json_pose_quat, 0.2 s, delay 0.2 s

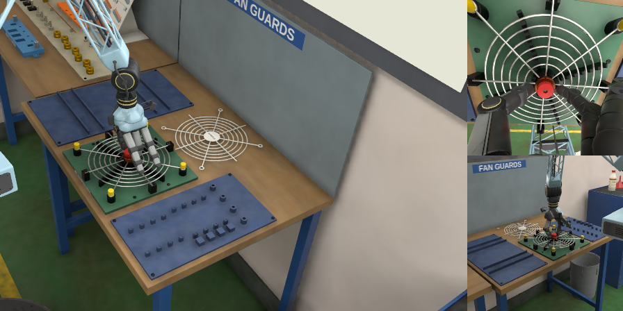R 594 38 64, 0 -4 -100, -8 -100 4, 44, tips 0 -35 176, 30 123 159, 0 33 178, -30 124 157. Camera -142 -1101 1164, 57 53 -63, 74 -67 11
{"arm": {"position": [0.594, 0.038, 0.064], "rotation": [0.021, 0.999, -0.039, 0.000], "gripper": 0.044, "thumb": [0.000, -0.035, 0.176], "index": [0.030, 0.123, 0.159], "middle": [0.000, 0.033, 0.178], "ring": [-0.030, 0.124, 0.157]}}

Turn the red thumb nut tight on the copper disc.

{"arm": {"position": [0.593, 0.038, 0.064], "rotation": [0.018, 0.915, 0.402, 0.006], "gripper": 0.045, "thumb": [0.000, -0.036, 0.176], "index": [0.030, 0.126, 0.156], "ring": [-0.030, 0.125, 0.157]}}
